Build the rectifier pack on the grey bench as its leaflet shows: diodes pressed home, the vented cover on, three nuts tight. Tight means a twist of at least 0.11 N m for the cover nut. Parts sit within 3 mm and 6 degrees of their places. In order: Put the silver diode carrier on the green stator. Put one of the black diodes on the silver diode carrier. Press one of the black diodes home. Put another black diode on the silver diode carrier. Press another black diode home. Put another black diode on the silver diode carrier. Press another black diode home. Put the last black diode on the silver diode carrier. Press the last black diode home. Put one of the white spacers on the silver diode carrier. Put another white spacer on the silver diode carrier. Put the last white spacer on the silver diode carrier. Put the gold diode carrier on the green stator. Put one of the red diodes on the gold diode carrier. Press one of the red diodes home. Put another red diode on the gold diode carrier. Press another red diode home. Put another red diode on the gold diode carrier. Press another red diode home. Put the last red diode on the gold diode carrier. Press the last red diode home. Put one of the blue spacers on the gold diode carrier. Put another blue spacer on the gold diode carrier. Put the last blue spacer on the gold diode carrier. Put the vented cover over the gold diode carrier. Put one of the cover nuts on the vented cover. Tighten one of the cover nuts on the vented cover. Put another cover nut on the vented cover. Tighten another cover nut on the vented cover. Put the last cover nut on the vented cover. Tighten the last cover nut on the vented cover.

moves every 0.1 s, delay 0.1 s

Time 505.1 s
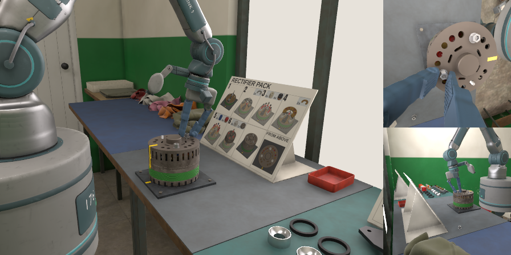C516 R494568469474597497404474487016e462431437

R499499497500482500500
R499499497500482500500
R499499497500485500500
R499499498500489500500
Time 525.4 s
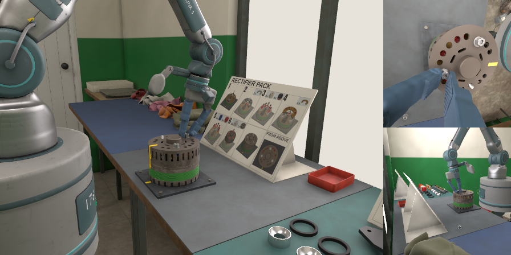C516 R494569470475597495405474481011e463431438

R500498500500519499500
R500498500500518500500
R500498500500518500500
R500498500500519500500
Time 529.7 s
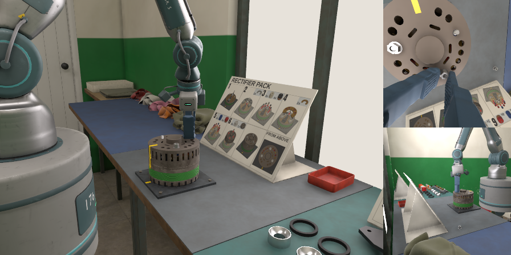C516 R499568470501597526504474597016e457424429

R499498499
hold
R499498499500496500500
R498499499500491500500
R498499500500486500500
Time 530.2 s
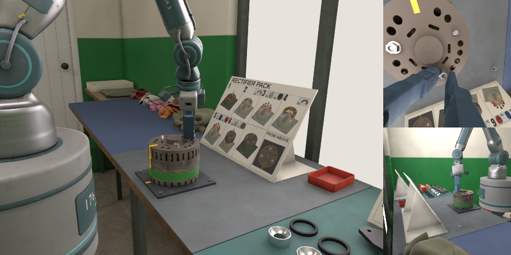C516 R499568470500597526502474597016e457424429

R498499500500483500500
R498498500500482500500
R497498499501481500500
R497498499501481500500
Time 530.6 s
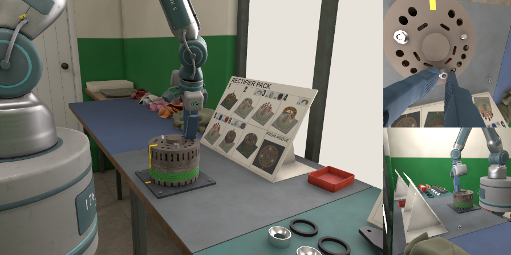C516 R498568471495597525479475594016e459425429

R497499499500482500500
R497499500500482500500
R497499500500482500500
R497499499500482500500
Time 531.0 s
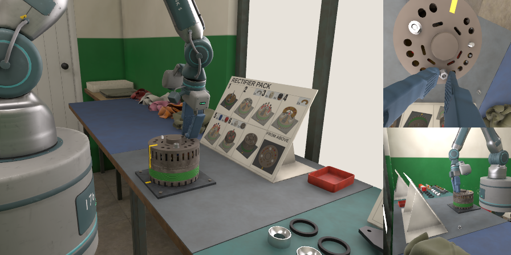C516 R497568471488597523454474585016e460426430

R497499499500481500500
R497498499500481500500
R497499499500482500500
R497499498500482500500
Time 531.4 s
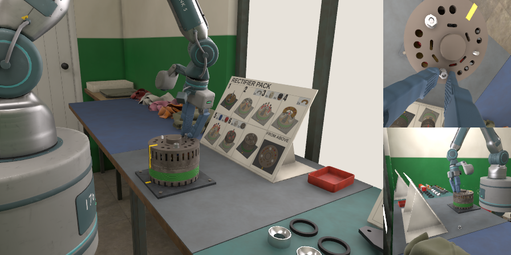C516 R497568471483597519434474571016e461427431

R497499498500482500500
R497499498500481500500
R497499498500481500500
R498499498500482500500
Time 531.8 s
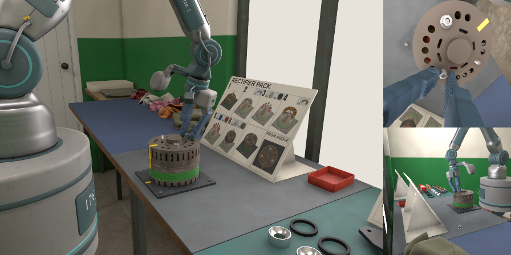C516 R496568471478597513416474548016e462429433

R497499498499482500500
R498499498499482500500
R497499498500482500500
R497499497500482500500
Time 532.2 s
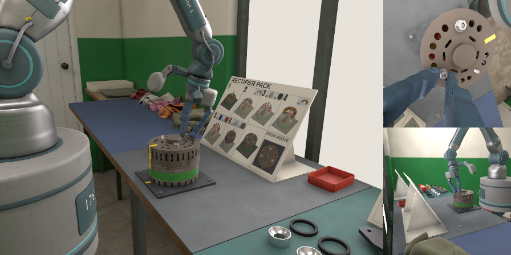C516 R495568470475597506406474523016e463430435

R497499497500481500500
R498499497500481500500
R498499497500482500500
R498499497500482500500
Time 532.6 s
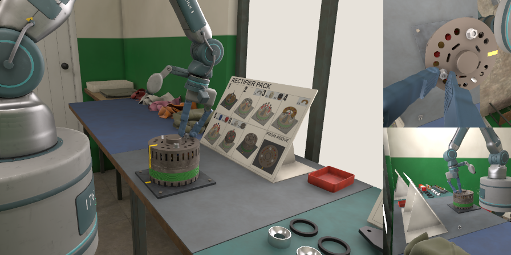C516 R494569470474597499403474496016e463431437

R498499497500482500500
R499499497500482499500
R499499497500482499500
R498499498500485500500
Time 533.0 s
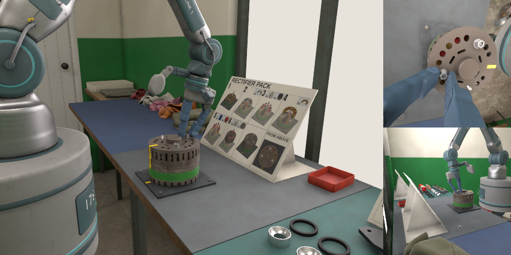C516 R494569469476597492408474470016e462431439

R498499498500489500500
R499499498500494500500
hold
hold
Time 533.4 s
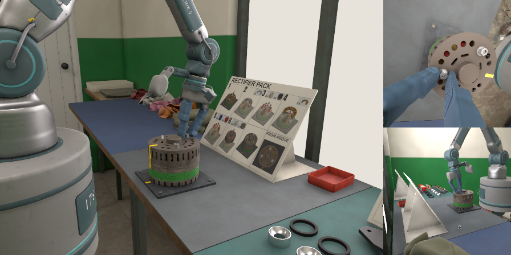C516 R494569468477597488415475455016e461431440

R500498499499500500500
R501498500499500500493
hold
hold
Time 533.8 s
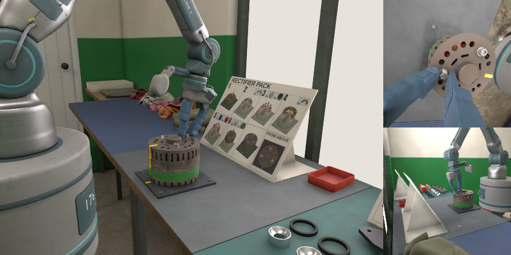C516 R494569469477597487415474455014e462432440

hold
hold
R499499499500500500497
hold
R499499499500504499500
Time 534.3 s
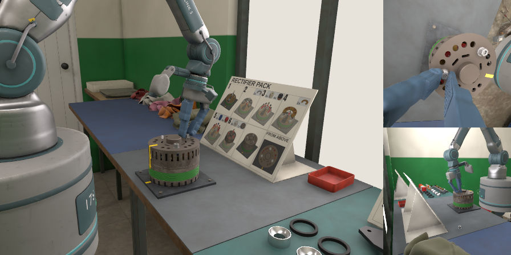C516 R494569469477596487415474455011e462432440

R499499500500509499500
R499499500500514500500
R499499500501517500500
R500499500500518500500
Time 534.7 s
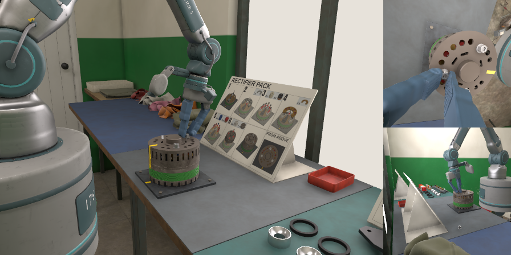C516 R494569469476597490410474465011e462432440

R500499500500519500500
R500499501500519500500
R500499500500519500500
R500499500500518500500
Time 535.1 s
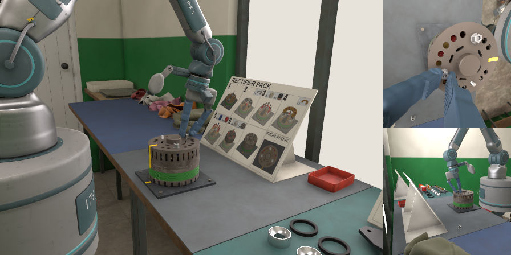C516 R495569470474597497404474491011e463431437

R500499500500518500500
R500499500500519500500
R500499500500519500500
R500499500500519500500
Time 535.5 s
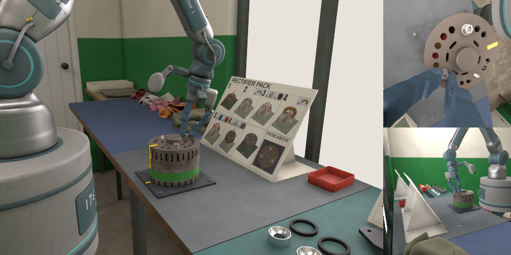C516 R495569470475597504405474518011e463431435

R500500500500518500500
R500500500500518499500
R500500500500518499500
R500500500500519500500
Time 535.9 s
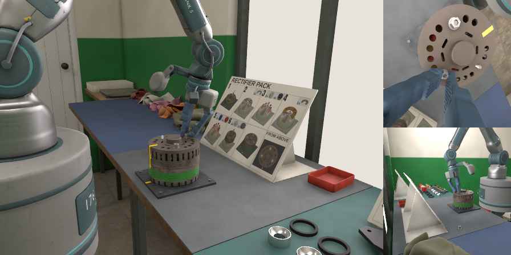C516 R496569471477597511414475543011e463429433

R500500499500519500500
R500500499500518500500
R500500499500518500500
R500500499500518500500
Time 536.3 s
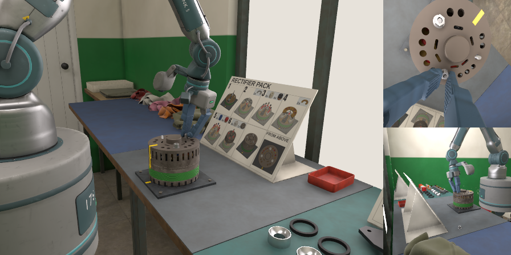C516 R497569471481597517429475566011e462428432

R501500499500519500500
R501500499500519500500
R501500499500518500500
R501500499500518500500
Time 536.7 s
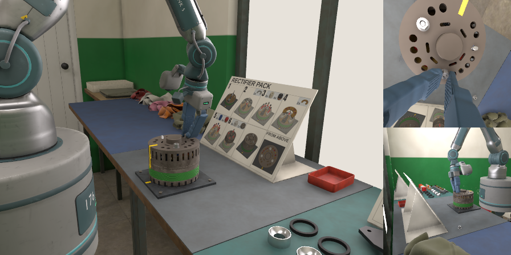C516 R498569471487597521450475583011e461427430

R501500499500518500500
R501500498500519500500
R501500498500519499500
R501500498500518499500
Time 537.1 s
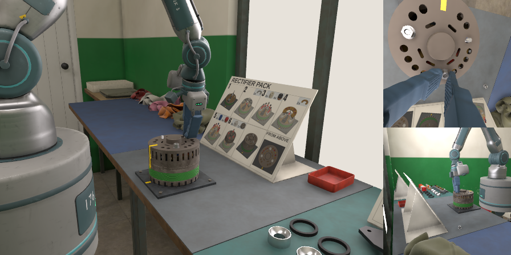C516 R498569470493597524474475593011e459426429

R500500498500517500500
R500500498500515500500
R500500499500511500500
R500500499500506500500
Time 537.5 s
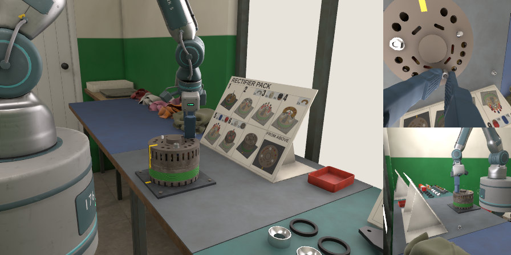C516 R499569470500597525499475597011e458424429

hold
hold
R499499499500500500500
hold
hold
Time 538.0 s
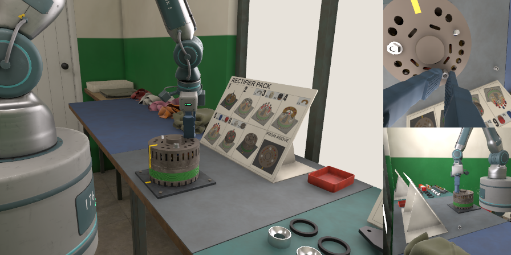C516 R499569470501597525505475597011e457424429

hold
R499499499500500500505
hold
R499500499500499499500
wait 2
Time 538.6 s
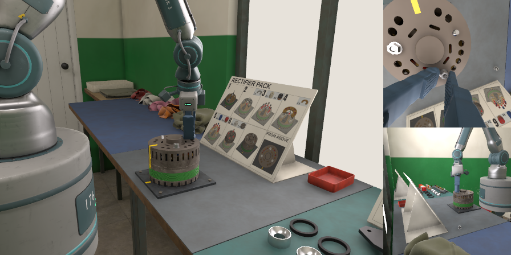C516 R499569470501597525504475597016e457424429

R499499499
hold
R499499500
hold
R499498500501497500500
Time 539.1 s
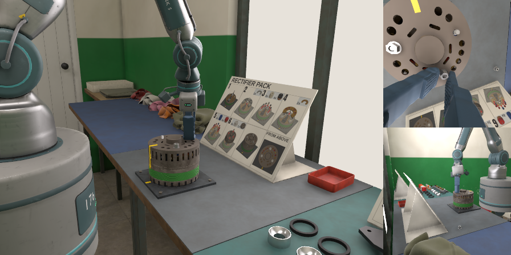C516 R499569470501597525504475597016e457424429

R499498500501492500500
R499499500500487500500
R498499500500484500500
R497498500500482500500
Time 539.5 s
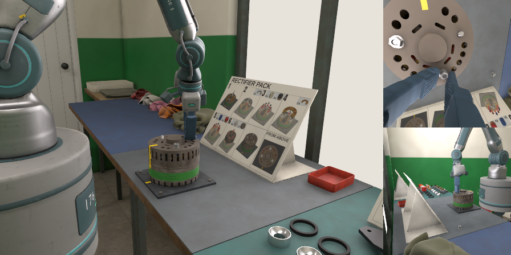C516 R499569470498597525490475596016e458425429

R497498500500481500500
R497499500500481500500
R497499499500482500500
R496499499500482500500
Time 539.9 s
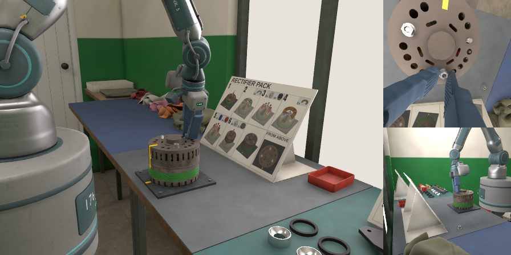C516 R498569471491597524464475590016e460426430

R497498499500482500500
R497498499500481500500
R497499499500481500500
R497499499500482500500
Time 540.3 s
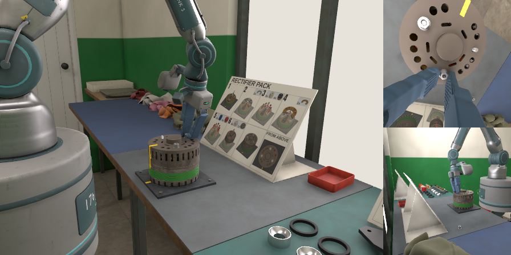C516 R497569471485597520441475576016e461427430

R497499499500482500500
R497498499500482500500
R497499498500482500500
R497499498500482501500
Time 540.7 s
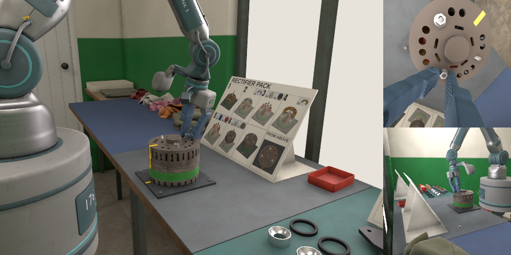C516 R496569471480597515422475558016e462428432

R498499498500482500500
R498498498500481500500
R496499497500481500500
R497499498500482500500
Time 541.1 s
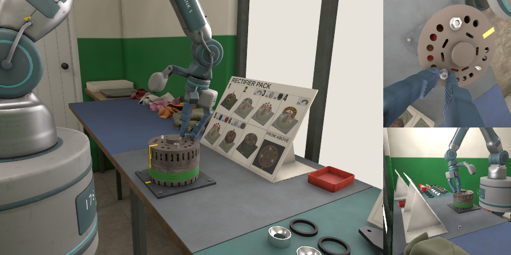C516 R495569470476597509409474534016e463429434

R497499498500482500500
R498499498499482500500
R498499497499482500500
R498499497500481500500
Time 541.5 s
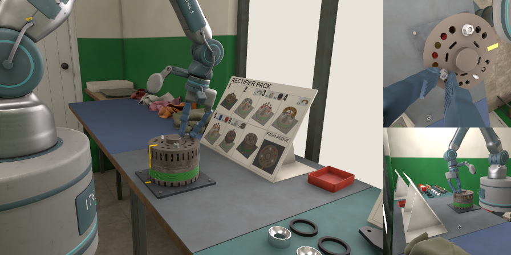C516 R495569470475597502404475508016e463431436

R498499497500481500500
R498499497500482500500
R498499497500482500500
R498499497500482500500
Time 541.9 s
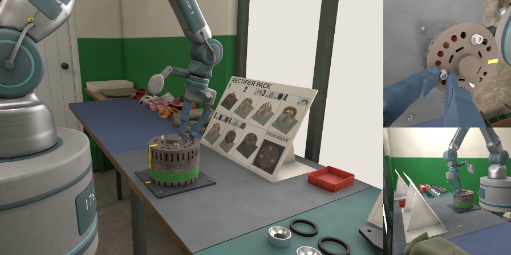C516 R494569469475597495405474481016e463431438

R498498497500482500500
R498498497500484500500
R499499497500488500500
R499499498500493500500
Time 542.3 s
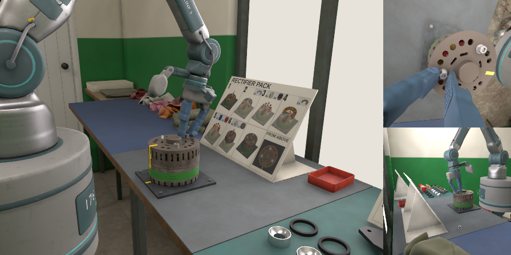C516 R494569468477597489413474458016e462431439

hold
hold
R500499500500500499500
R501499500499500499494
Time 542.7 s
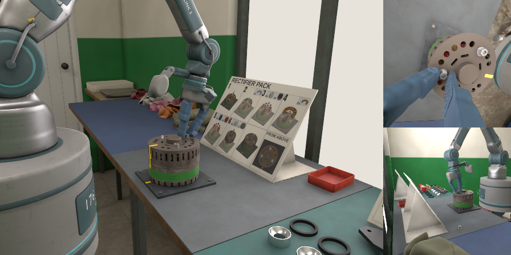C516 R494569468477597488415474455016e462432440

hold
R500499500
hold
R499498500501500500497
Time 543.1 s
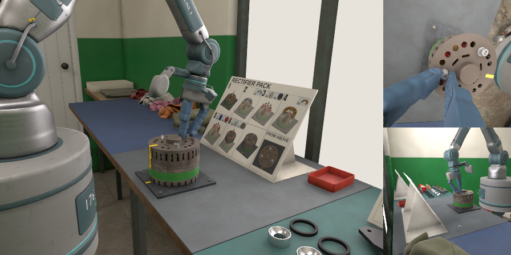C516 R494569469478597487414474455012e462432440

R499498500501500500497
R499499499500500499497
hold
R499498500500501500500
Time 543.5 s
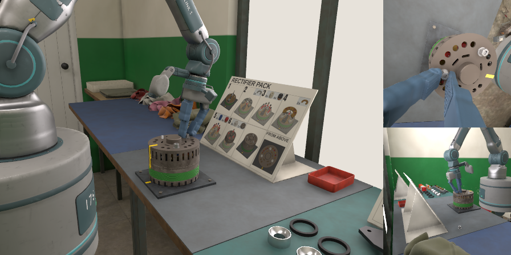C516 R494569469478597487414475455012e462432440

R499498500501504500500
R499498500501509500500
R500498501500514500500
R500499501500517500500
